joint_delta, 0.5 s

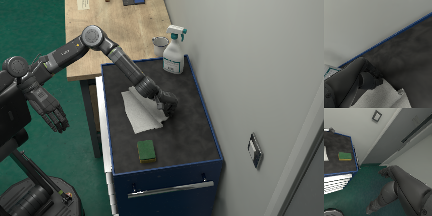R joints 144 9 -86 89 -76 96 -98, 365 58 316, 0 0 -100, 100 0 0, 96, tips 15 -12 123, 21 106 124, 4 106 125, -13 107 122, -28 104 102. L joints -42 130 22 82 84 -58 87, 540 529 17, 0 -2 -100, -50 -86 2, 0, tips 15 -39 126, 22 -53 127, 4 -54 126, -13 -55 121, -28 -54 109. Torso joints 270. Camera 1183 -471 1377, -38 55 -74, 82 57 1

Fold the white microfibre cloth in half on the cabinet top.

R500500500500500500499500 L501499497511496499509501t504465483i497522491m501512495r500508500l501505500
